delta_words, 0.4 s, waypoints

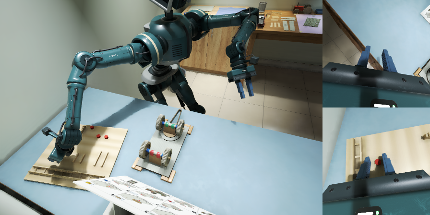R -531 666 431, -70 71 9, 11 -1 99, 31. L 338 550 622, 20 71 -68, -96 0 -28, 32. Base. Camera 712, -6 69 72, 100 9 0

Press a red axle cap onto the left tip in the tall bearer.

R down 3 L tipaway 0 B500500500
